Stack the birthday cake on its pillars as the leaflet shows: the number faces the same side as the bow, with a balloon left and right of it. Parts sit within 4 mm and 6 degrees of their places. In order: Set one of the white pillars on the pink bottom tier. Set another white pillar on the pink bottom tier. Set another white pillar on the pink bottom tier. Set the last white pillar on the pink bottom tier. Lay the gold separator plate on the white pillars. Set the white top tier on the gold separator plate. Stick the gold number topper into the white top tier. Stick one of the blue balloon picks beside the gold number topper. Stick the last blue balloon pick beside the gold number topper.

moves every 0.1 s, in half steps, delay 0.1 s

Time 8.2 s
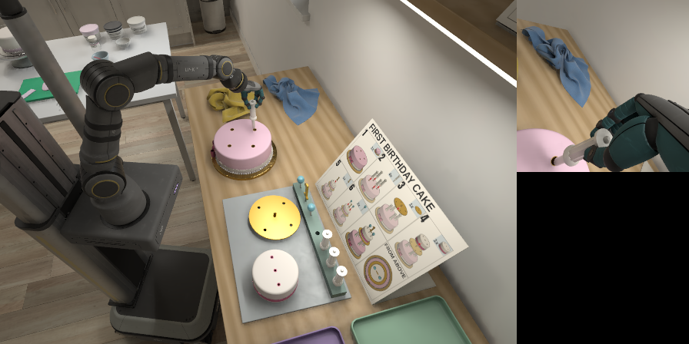C550 R484670460499600502585500553010t513526605i518549606m504549605e410599392

hold
hold
R501508497501500497500
R501516497503500497500
R502524499
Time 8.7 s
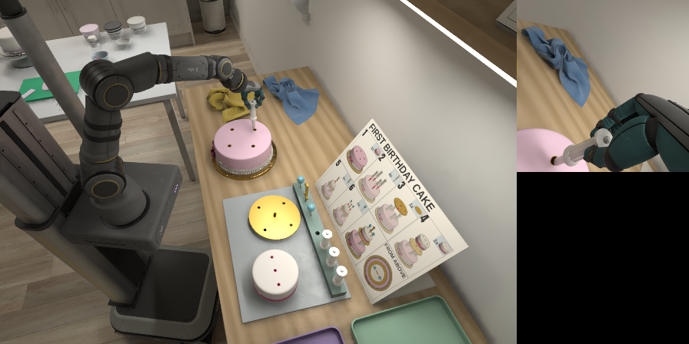C550 R484670459500600502585499553010t513526605i518549606m504549605e410598392

R502526499
R502532499
R501538497
R501542497
R501544497
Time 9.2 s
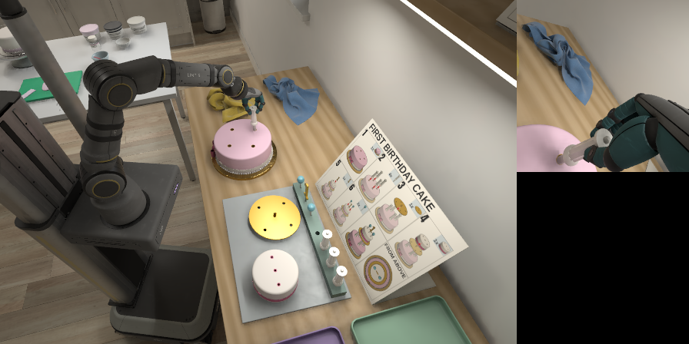C550 R484677459501600503585498553010t513526605i518549606m504549605e411599393

R501538497
R499532498
Rt502510497
hold
R499502498
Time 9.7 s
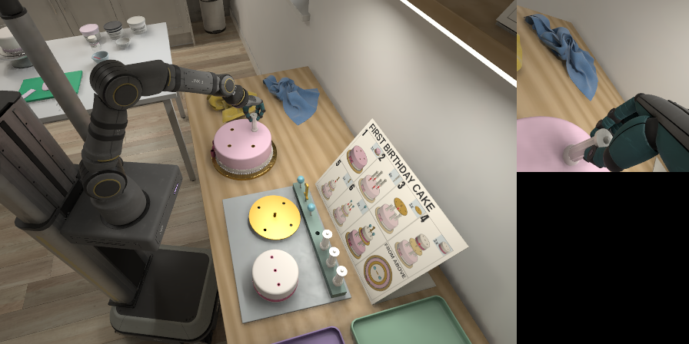C550 R484684459501600503585498553010t513526605i518549606m504549605e414601395

hold
hold
R501498497
Rt501505499i499496499m500499500
R501496497t499500500i500499500m500500501
Rt500499500i500501500m500501500
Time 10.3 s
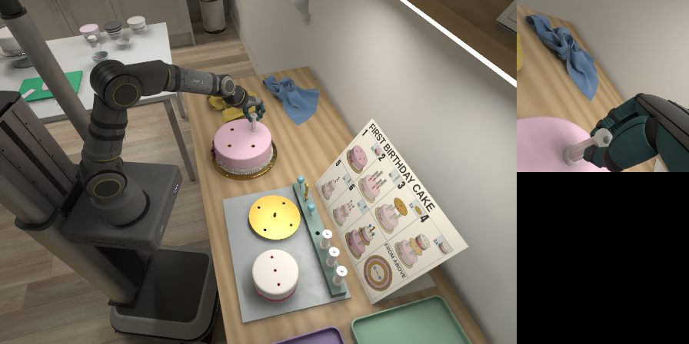C550 R484684459501600503585498553010t513526605i518550606m504549605e414601395

Rt500498500i500501500m500502500
Ri500502499m500503499
R501496497t500498500i500503500m500503500
R501486497t500493500i500509500m500508500
R502468499t500490500i500512500m500511500
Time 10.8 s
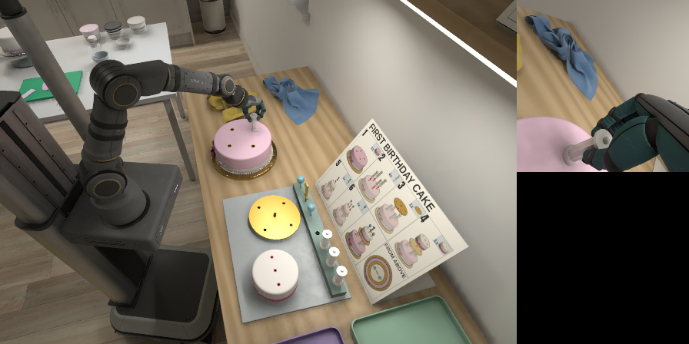C550 R484684459501600503585498553016t513524605i518552606m504552605e413601395

R502456499t500493500
R501454497
R505464487
R513474469500502500500t500499499
R526486439500504500500
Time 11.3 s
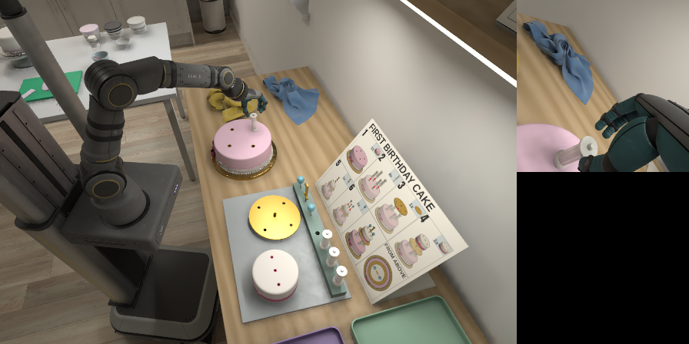C550 R484677459501600503585498553036t513515605i518564606m503563605e412599393

R539496407500510500500
R549502386500514500500
R555504373500516500500
R558504371500518500500
R560504370498520501500
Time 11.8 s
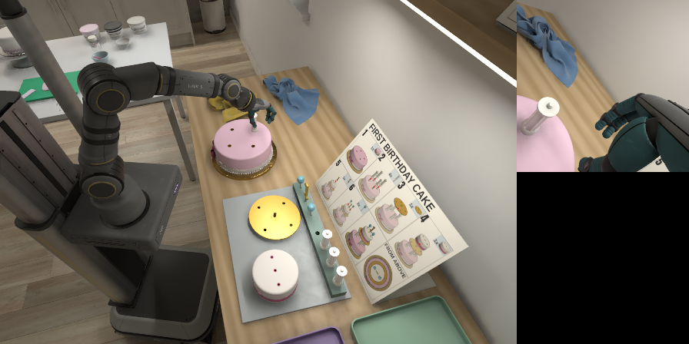C550 R492675441501600503588497547036t513515604i518564606m503563605e410597387

R563502371498522501500
R565500372500524500500
R567496372500524500500
R568494373500524500500
R568494373498524501500
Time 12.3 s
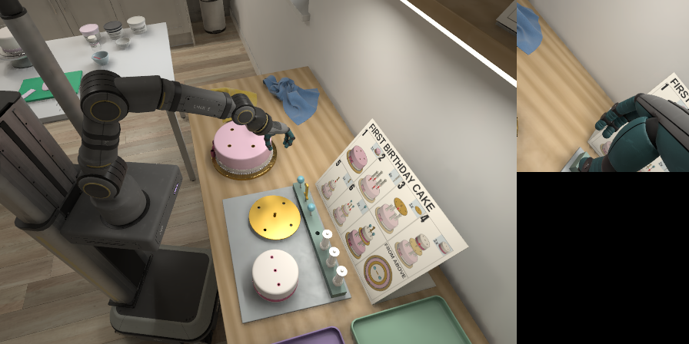C550 R503676417501600503594498534037t513515604i518564606m503563605e413598380

R565498372498524501500
R561504372500524500500
R558508371500524500500
R556512370500524500500
R553516369498522501500
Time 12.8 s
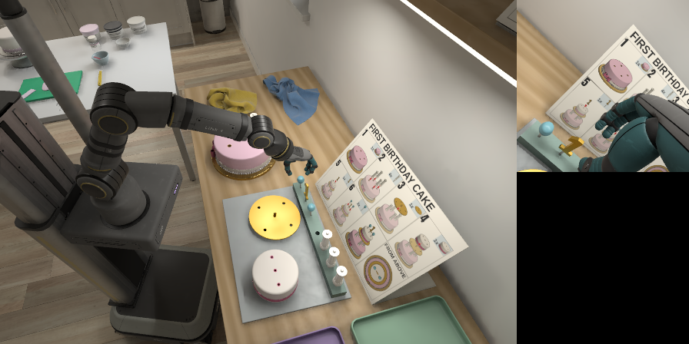C550 R518676387501600502599499516037t513515604i518564606m503563605e420602374

R551520370500520500500
R549522370500520500500
R547524380499518498500
R542524393499514498500
R533524414499510498500
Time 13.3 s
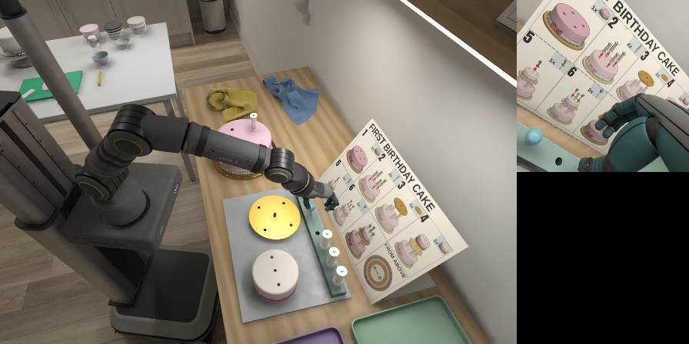C550 R528680360500600502600500501037t513515604i518564606m503563605e429610366

R523522436500508500500
R513516460
R507508480
hold
hold
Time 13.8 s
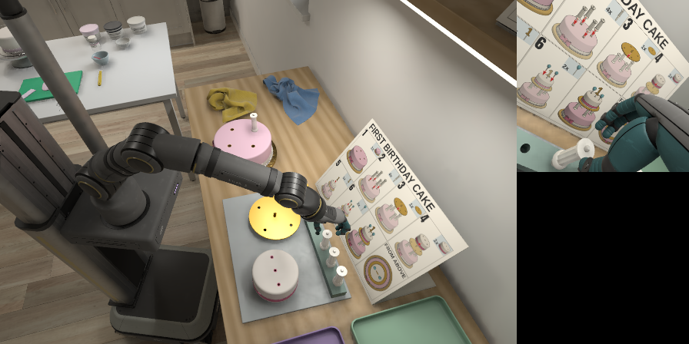C550 R533684348500600502600500495037t513515604i518564606m503563605e434616361

hold
hold
hold
R498500501
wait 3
R500510500
R500524500
R500534500
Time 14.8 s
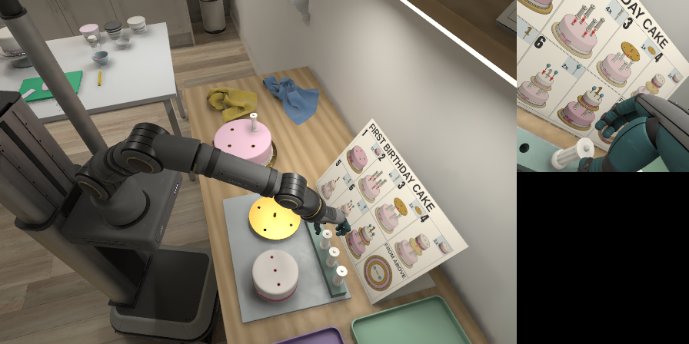C550 R533685347501600502600499495037t513515604i518564606m503563605e434616361

R500536500
R499534498
R499528498
R499518498
R500508500
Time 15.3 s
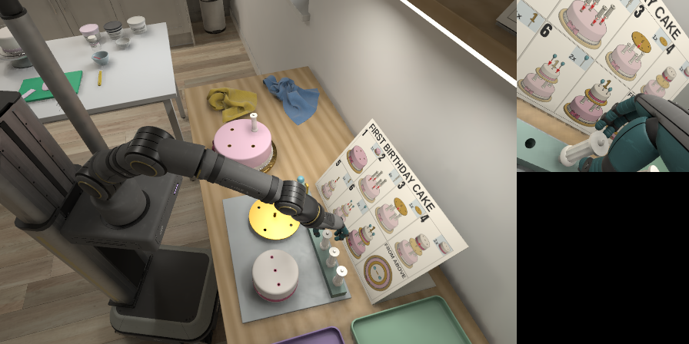C550 R533692347501600502600499495037t513515604i518564606m503563605e435618360

hold
hold
R500500500t500503500i499496500m500497500
R499502498t500505500i499494500m500495500
Ri500494500m500495500
Rt500504500i500494500m500495500
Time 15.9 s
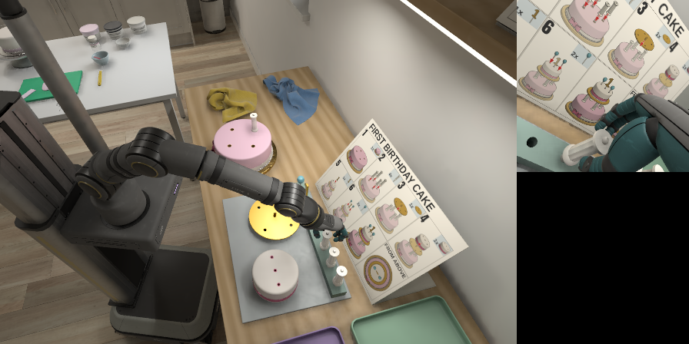C550 R533693347501600502600499495032t513517604i518561606m503561605e436619360

R500500500t500503500i500494500m500495500
Rt500503500i500494500m500495500
Rt500503500i500494500m500495500
Rt500504500i500494500m500495500
Rt500504500i500494500m500495500
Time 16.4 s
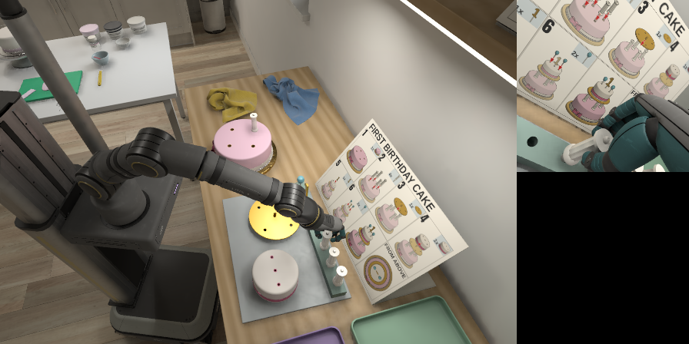C550 R533693347501600502600499495018t513522604i518552606m504553605e436619360

R500496500t500504500i500493499m500495500
R500478500t500499500i500498499m500495500
R500460500m500495500
R497448499t500503499i500497499m500499499
R496450502t500509498i500494499
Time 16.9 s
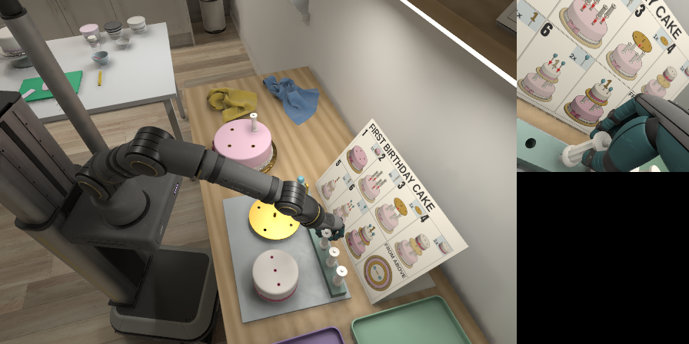C550 R533692347501600502600499495013t513522605i518548606m503547606e435618360

R487458514t501512498i499493499m500499499
R475464532t501510498i499494498m500498499
R452466562500498500500i499493497m500497499
R436466586500496500500
R424466604500490500500
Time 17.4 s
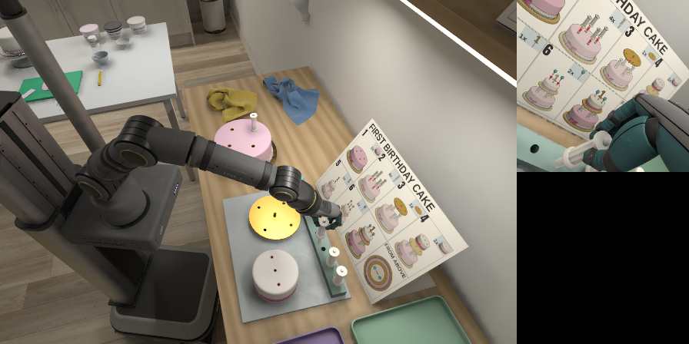C550 R529682352501600502600499495011t512524604i518547606m503547605e430612363

R421466612498486501500t501510498
R420466614499482503500t501511497i499492497
R421466616501480502500t501512497i499491497m500496498
R423464615501478502500
R425464614501476502500
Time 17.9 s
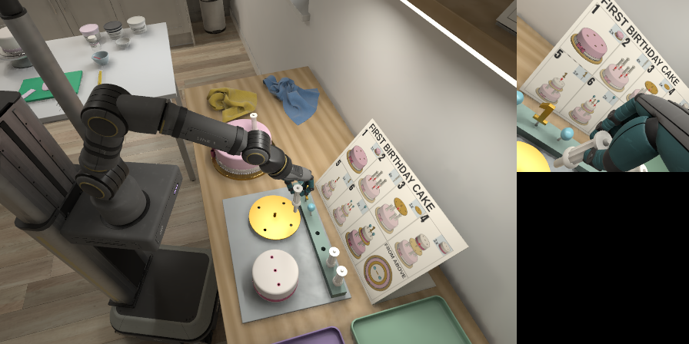C550 R513675376501600501600499505010t512524604i517547606m503547605e415599373

R427464615501476502500
R427468615501476502500
R426472618501474502500
R426476618501474502500
R427480620501474502500
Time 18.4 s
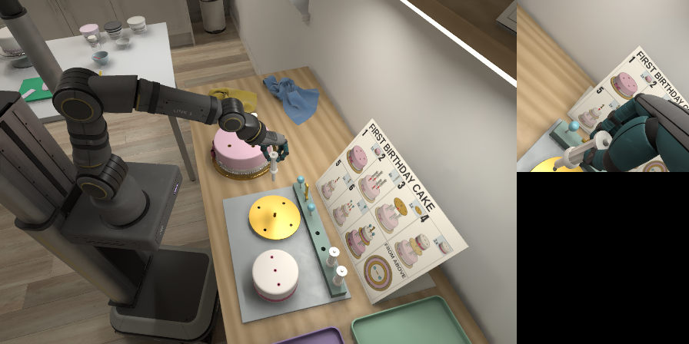C550 R498668400501600501597499523010t512524604i517547606m503547605e402594379

R430484621501474502500
R428488622500474500500
R430492621500476500500
R427498620500478500500
R428502617501478502500
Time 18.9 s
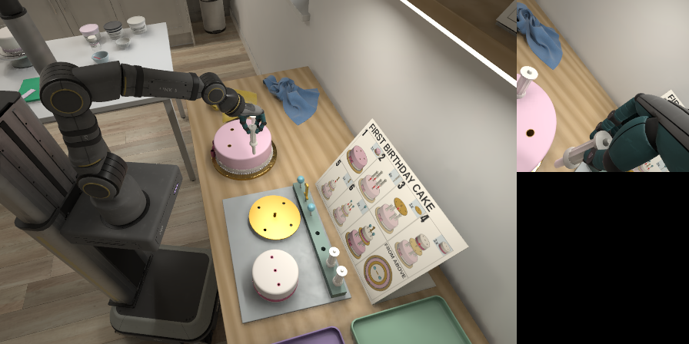C550 R484665424500600501592499539010t512524604i517547606m503547605e394593382

R428508617501480502500
R430512617503482501500
R436516605
R444520589502494499500
R460522565
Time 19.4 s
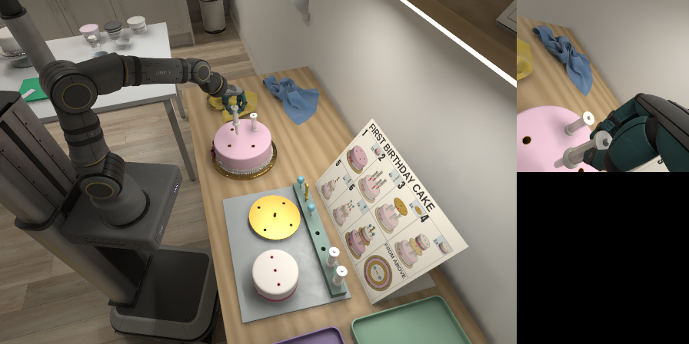C550 R468666451500600501585500552010t512524604i517547606m503547605e395593385

R473520544500498500500
R487514521
R495506509
R498502501
hold
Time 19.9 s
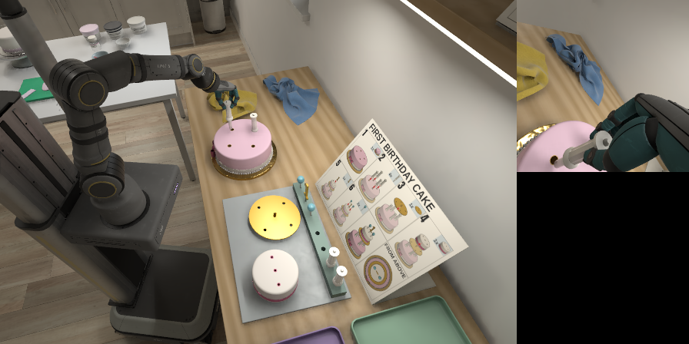C550 R463670461500600501585500553010t512524604i517547606m503547605e399594387

hold
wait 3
R502500495
hold
hold
R503498497
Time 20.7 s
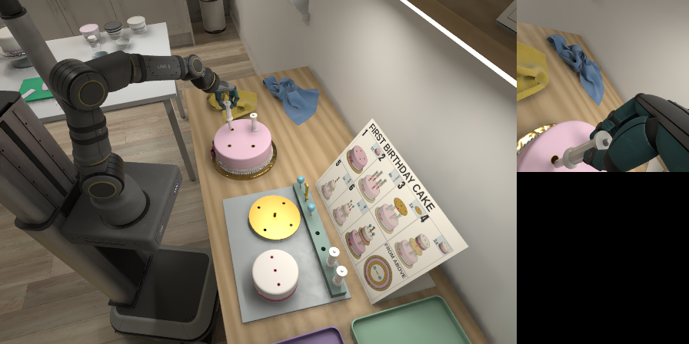C550 R462670461500600501584500554010t512524604i517547606m503547605e399594387

hold
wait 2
R503504501504500498500
R503512503506500500500
R503520503
R503524503
